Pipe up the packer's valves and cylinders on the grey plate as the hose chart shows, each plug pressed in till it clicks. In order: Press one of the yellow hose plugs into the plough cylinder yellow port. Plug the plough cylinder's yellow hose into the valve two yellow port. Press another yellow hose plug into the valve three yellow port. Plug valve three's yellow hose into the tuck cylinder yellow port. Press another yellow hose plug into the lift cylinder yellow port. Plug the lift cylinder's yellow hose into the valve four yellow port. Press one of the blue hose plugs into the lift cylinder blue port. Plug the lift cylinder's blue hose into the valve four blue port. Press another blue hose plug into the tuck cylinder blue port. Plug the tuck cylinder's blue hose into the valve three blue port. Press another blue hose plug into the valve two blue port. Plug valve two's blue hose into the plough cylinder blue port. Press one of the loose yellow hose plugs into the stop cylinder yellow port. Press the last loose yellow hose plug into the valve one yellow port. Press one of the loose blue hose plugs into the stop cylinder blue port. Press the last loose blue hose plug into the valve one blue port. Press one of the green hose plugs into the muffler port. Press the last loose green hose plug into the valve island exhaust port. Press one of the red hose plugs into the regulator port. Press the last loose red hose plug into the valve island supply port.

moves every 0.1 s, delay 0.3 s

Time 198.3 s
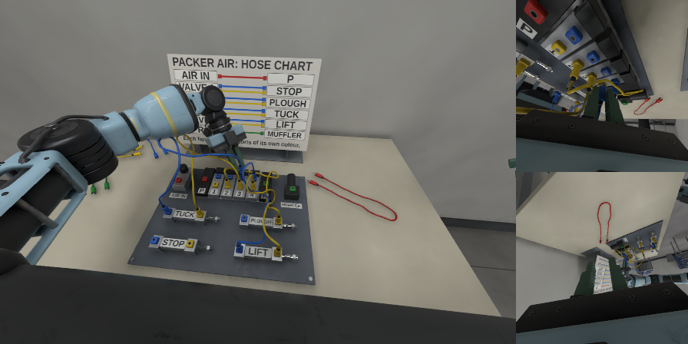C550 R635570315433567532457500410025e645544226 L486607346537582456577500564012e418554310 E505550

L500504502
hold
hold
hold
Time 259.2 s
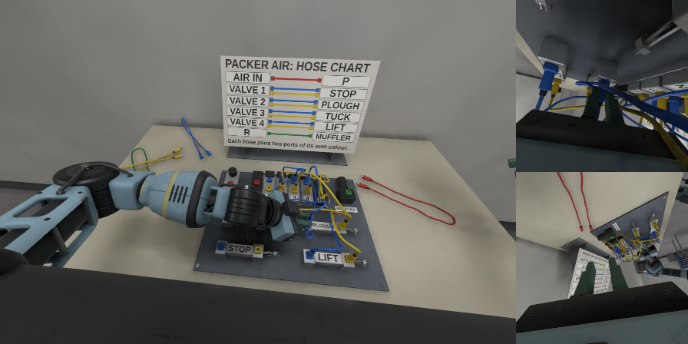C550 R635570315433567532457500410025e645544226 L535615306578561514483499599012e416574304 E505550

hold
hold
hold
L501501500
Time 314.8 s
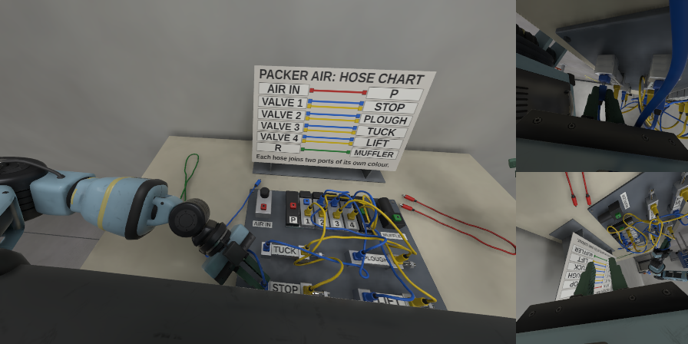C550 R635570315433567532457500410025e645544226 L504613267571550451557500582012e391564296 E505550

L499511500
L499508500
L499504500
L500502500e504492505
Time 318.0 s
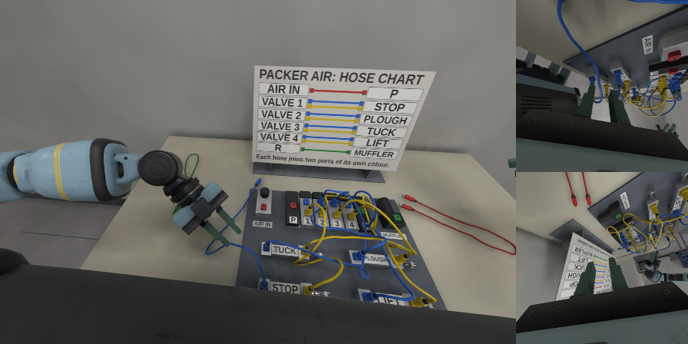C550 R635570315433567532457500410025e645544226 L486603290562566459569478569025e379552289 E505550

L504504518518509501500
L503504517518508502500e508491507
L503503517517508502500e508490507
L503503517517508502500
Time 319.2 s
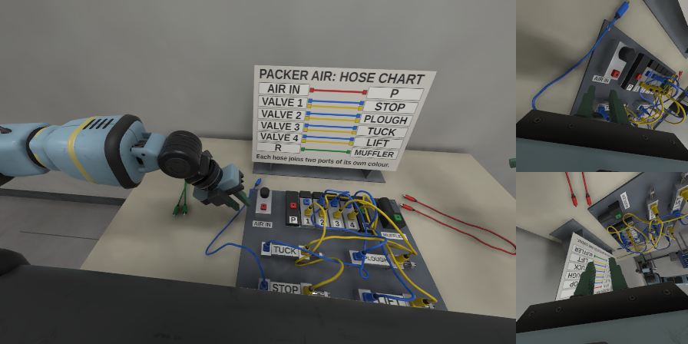C550 R635570315433567532457500410025e645544226 L490607313548588501587452508025e389544298 E505550

L504501518517509501500e504499502
L504502518517508502500
L505500518517508501500
L505501517517508501500
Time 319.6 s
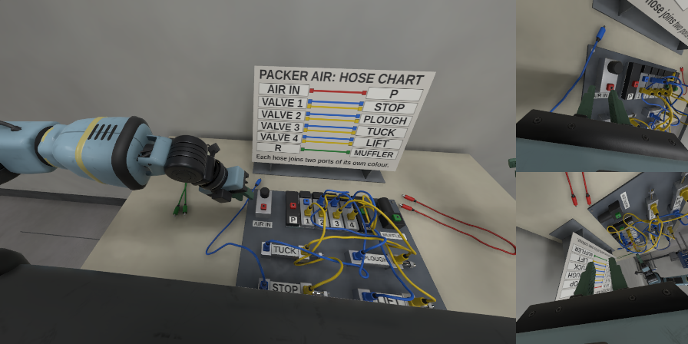C550 R635570315433567532457500410025e645544226 L492608321547586518588456483025e392543300 E505550

L505501518517508502500
L505501518518508502500
L505501519518508501500
L506501520517508501500
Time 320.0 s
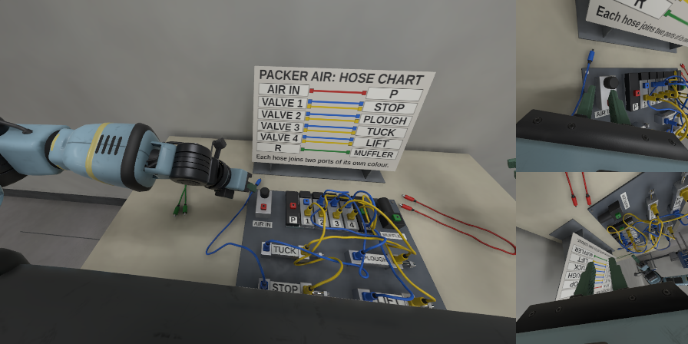C550 R635570315433567532457500410025e645544226 L494608329548581534585465462025e393545301 E505550

L507502521517508501500
L507502521517508501500
L506505520515508502500
L505507518513507501500
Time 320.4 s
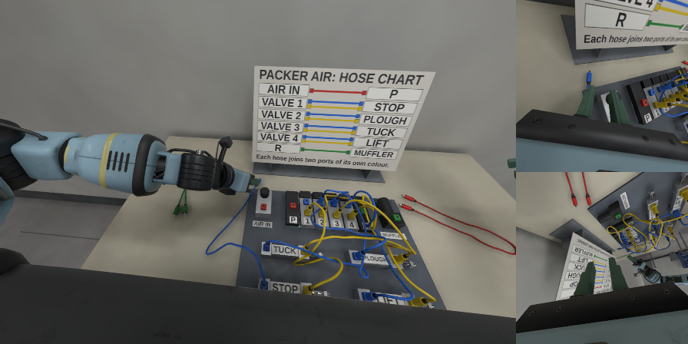C550 R635570315433567532457500410025e645544226 L496609338551571548580480444025e395548301 E505550

L503512512509504500500
L501515506506502500500
L501510502
hold
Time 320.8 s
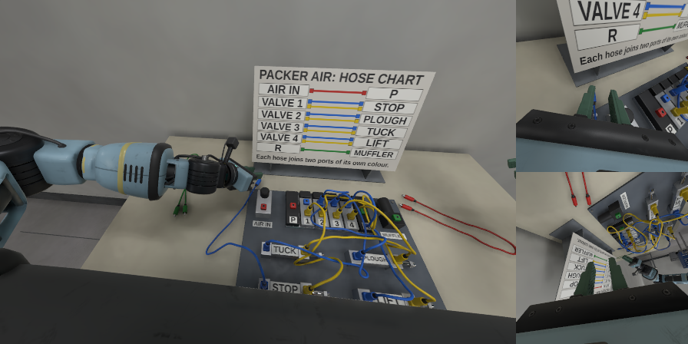C550 R635570315433567532457500410025e645544226 L499611346556560556573496432025e396553302 E505550

L500500500500500500500
hold
L499502500
L500505500
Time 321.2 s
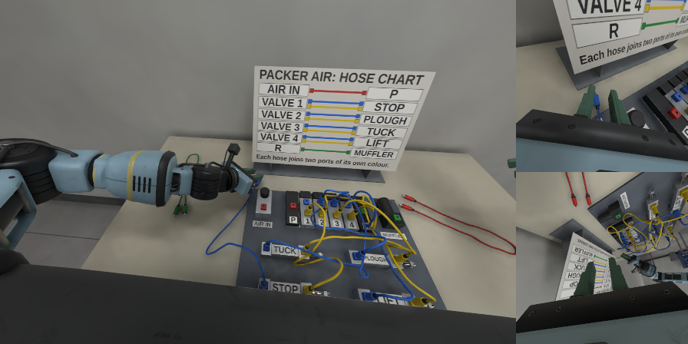C550 R635570315433567532457500410025e645544226 L500615348557557558571500430025e397558301 E505550

L500508500
L501506500
hold
L500500500
hold
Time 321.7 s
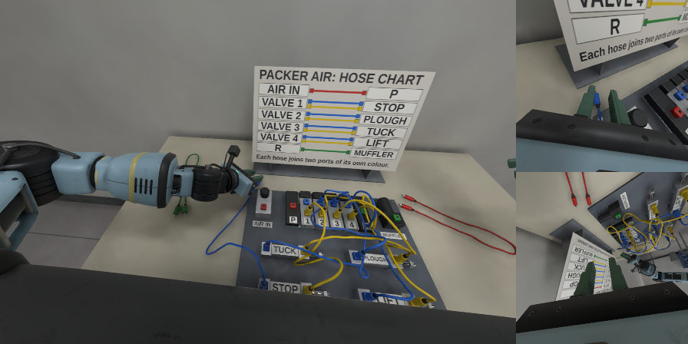C550 R635570315433567532457500410025e645544226 L500617348557558558572500430025e397559301 E505550

L500501500
L501504502
L502509503
L502518504
L501523505
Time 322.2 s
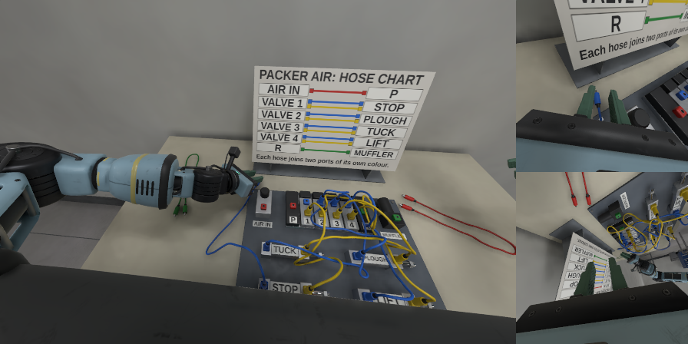C550 R635570315433567532457500410025e645544226 L500619348557557558572500430025e398560301 E505550

L500519503
L501512501
L501508500
L500504500
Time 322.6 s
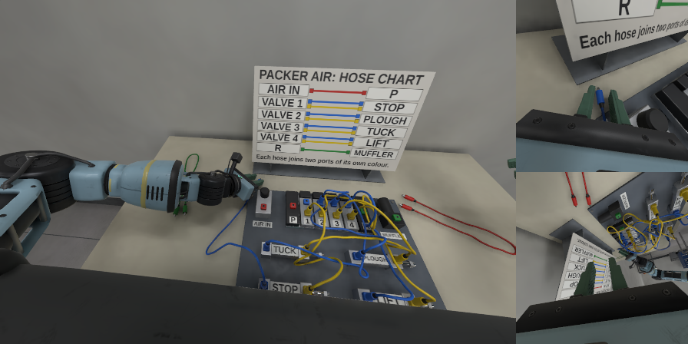C550 R635570315433567532457500410025e645544226 L500627350557557558572500430025e400566301 E505550

L499502500
hold
L500501500500500500475
L500500500
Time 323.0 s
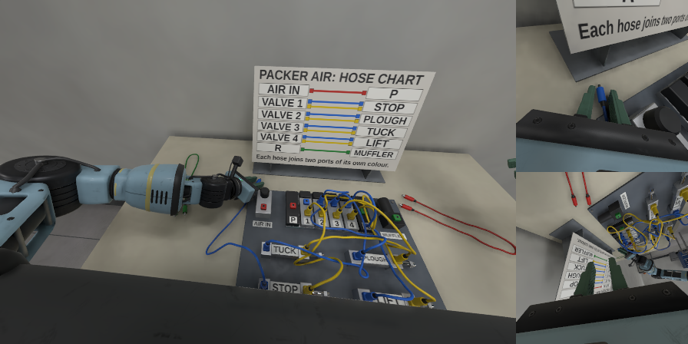C550 R635570315433567532457500410025e645544226 L501629350557557558571500430025e400567300 E505550

hold
hold
hold
hold
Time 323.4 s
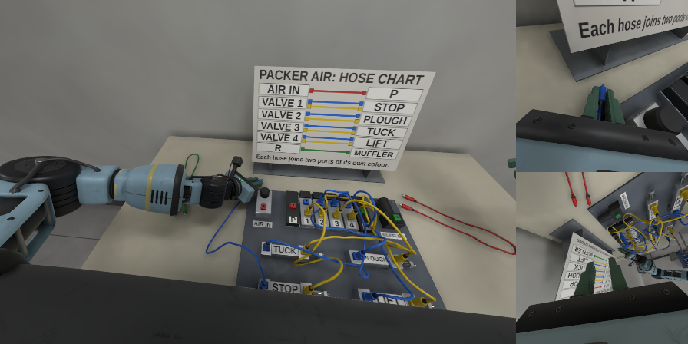C550 R635570315433567532457500410025e645544226 L501629350557557558571500430012e400567300 E505550

L500491500
L501481500
L502475499497498500500
L504473497493495500500
L505475497489492499500
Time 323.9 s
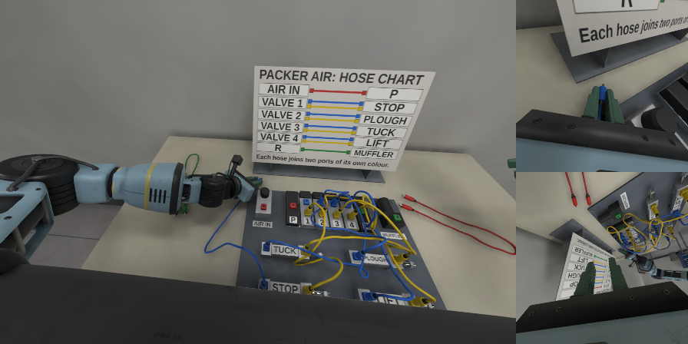C550 R635570315433567532457500410025e645544226 L501625350557557559572500430012e400565301 E505550

L504481497487489499500
L503484498485488499500
L503486498485488499500
L503487497485487499500
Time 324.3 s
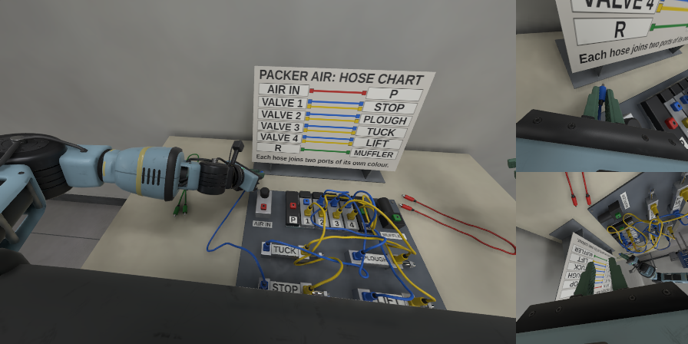C550 R635570315433567532457500410025e645544226 L502616349553564556578491438012e401557303 E505550

L503487496485487499500
L503488496485488499500
L504489496485488499500
L505490496485488499500
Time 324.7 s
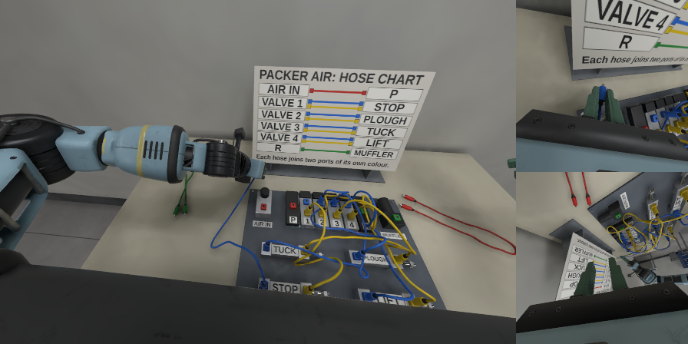C550 R635570315433567532457500410025e645544226 L504609347543576549589476460012e406548307 E505550

L505491495485488499500
L505491495485488499500
L506491495485488499500e512491504
L507492494485488499500
